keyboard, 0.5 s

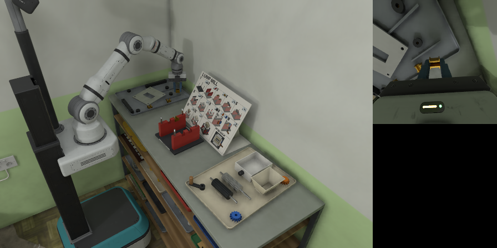R -58 947 1644, 0 100 0, 100 0 4, 25. Base. Camera 1018, 0 60 80, 100 0 0

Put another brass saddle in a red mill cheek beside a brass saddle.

> r14 s1 x25
